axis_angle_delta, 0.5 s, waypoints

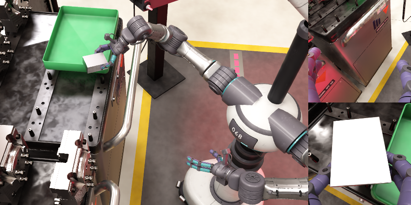R 349 -460 1026, 78 -24 -58, -28 -96 2, 45, tips 0 -28 95, 8 28 97, -8 29 97. L 339 7 1021, 2 -93 -37, -92 12 -37, 82, tips 0 47 96, 8 -46 97, -8 -47 97. Camera 768 267 1940, -40 -43 -81, -76 65 3

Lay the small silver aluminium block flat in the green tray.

right position: -3.4 -9.1 0.6; rotation: 0.14 0.18 -0.97 27.0; gripper: 3.1; thumb: 0.0 3.7 -1.8; index: 0.0 -3.4 -1.2; middle: 0.0 -3.4 -1.2
left position: 0.0 0.0 0.0; gripper: 8.2; thumb: 0.0 0.0 0.0; index: 0.0 0.0 0.0; middle: 0.0 0.0 0.0
